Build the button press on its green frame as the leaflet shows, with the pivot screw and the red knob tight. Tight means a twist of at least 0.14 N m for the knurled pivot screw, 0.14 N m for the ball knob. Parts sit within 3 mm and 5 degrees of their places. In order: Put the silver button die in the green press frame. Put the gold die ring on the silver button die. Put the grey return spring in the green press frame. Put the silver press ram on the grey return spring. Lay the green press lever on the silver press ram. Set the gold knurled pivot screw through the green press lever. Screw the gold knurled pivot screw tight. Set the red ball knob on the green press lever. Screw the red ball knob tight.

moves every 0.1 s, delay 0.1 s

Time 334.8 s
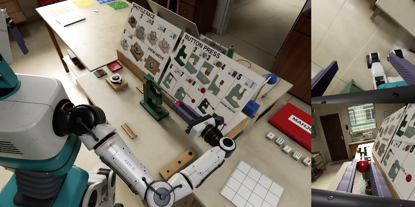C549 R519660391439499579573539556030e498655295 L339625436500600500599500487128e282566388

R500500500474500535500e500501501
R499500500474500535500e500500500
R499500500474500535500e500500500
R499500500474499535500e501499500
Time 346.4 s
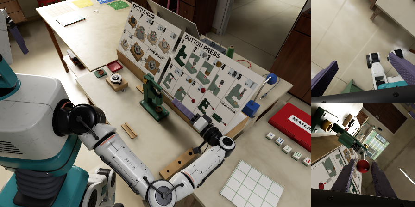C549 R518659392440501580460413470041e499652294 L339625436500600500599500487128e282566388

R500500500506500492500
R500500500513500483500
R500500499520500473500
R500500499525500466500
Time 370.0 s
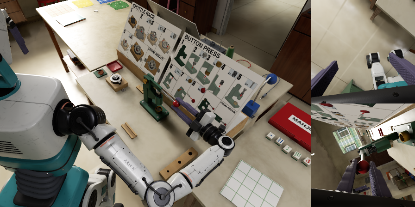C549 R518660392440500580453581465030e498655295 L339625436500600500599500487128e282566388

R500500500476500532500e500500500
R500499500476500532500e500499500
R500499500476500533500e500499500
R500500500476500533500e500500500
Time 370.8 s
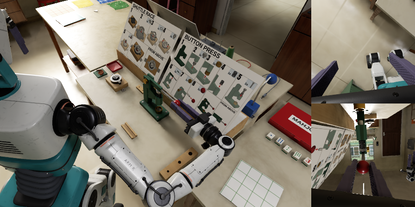C549 R518659392440501580424471442030e498655295 L339625436500600500599500487128e282566388

R500500500504500495500e500501500
hold
hold
hold
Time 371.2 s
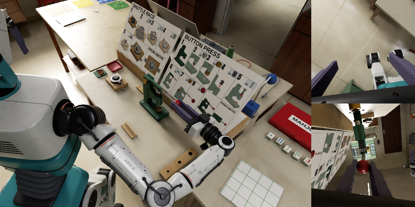C549 R518659392440500580424469443030e498655295 L339625436500600500599500487128e282566388

hold
R500500500500500499496
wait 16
R500500500498500503500
R500500500495500508500
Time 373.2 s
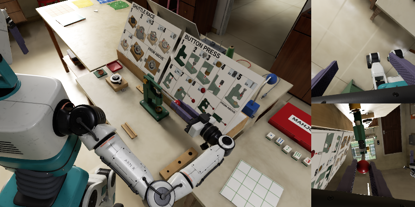C549 R518659392440501580424469443030e498655295 L339625436500600500599500487128e282566388

R500500500492500511500
R499499499491500512500
R499500500491500512500
R499500500491500512500
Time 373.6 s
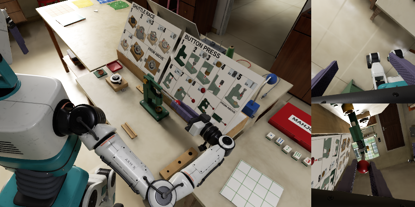C549 R518659392440501580429453447030e499652294 L339625436500600500599500487128e282566388

R500500500503500496500
hold
hold
hold
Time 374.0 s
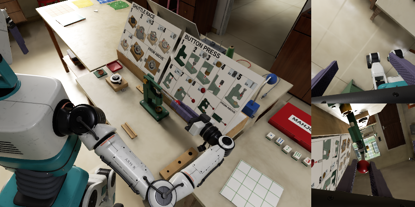C549 R518659392440501580430452448030e499652294 L339625436500600500599500487128e282566388

hold
R500500500500500500516
hold
hold
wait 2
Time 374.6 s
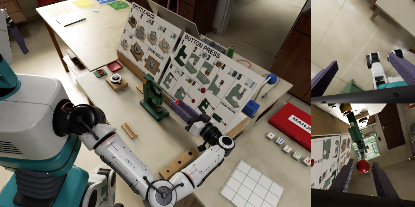C549 R518659392440501580430452447046e499652294 L339625436500600500599500487128e282566388

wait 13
R500500500501500499500
hold
hold
hold
hold
hold
hold
hold
hold
hold
R500500500500500499496
hold
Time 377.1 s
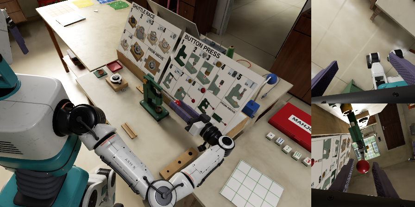C549 R518659392440500580429453447046e499652294 L339625436500600500599500487128e282566388

hold
R500500500500500500496
hold
R500500500500500500496
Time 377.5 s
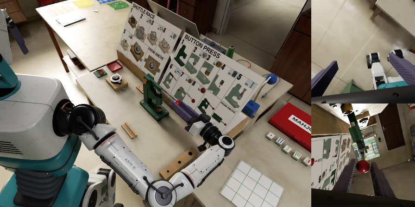C549 R518659392440501580429454447038e499652294 L339625436500600500599500487128e282566388

hold
R500500500500500500496
hold
R500500500500500500496
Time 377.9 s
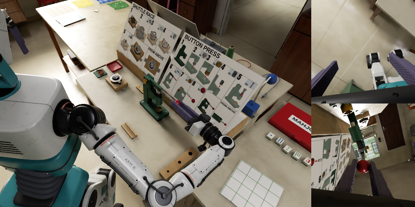C549 R518659392440501580429454447030e499652294 L339625436500600500599500487128e282566388

hold
R500500500500500500496
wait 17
R500500500499500502500
R500500500496500506500
R500500500494500508500
R500500500494500508500
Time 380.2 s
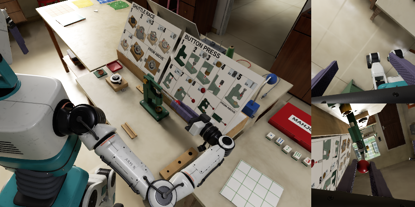C549 R518659392440501580431450448030e499652294 L339625436500600500599500487128e282566388

R500500500494500509500
R500500500501500498500
hold
hold
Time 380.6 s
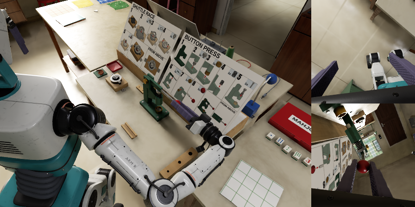C549 R518659392440501580434443451030e500650293 L339625436500600500599500487128e282566388

hold
hold
R500500500500500500516
hold
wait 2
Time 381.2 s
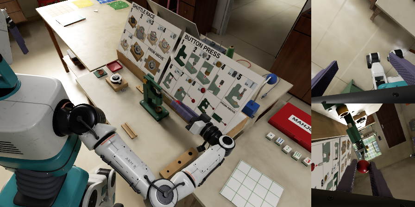C549 R518659392439501580433445450040e500651294 L339625436500600500599500487128e282566388

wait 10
R500500500500500500460
R500500500500500500460
R500500500500500500460
R500500500500500500460
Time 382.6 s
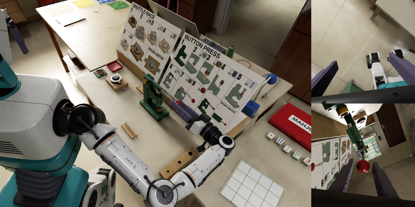C549 R518659392440501580433445450044e499651293 L339625436500600500599500487128e282566388

R500500500500500500470
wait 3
R500500500499500501500
R500500500499500502500e498506501
R500500500499500502500
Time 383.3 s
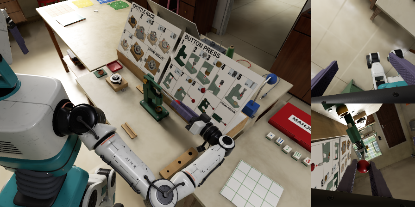C549 R518659392440501580433445450029e500650293 L339625436500600500599500487128e282566388

R500500500499500502500e497507502
R500499500498500502500e497508502
hold
R500500500499500502500e498506502
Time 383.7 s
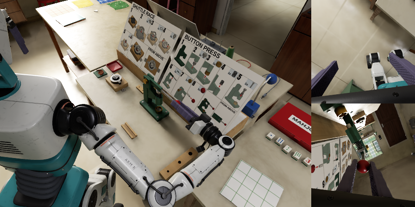C549 R518659392440501580435442451029e498654294 L339625436500600500599500487128e282566388

R500500500499500502500
R500500500499500502500e499504502
R500500500498500502500
R500500500498500503500
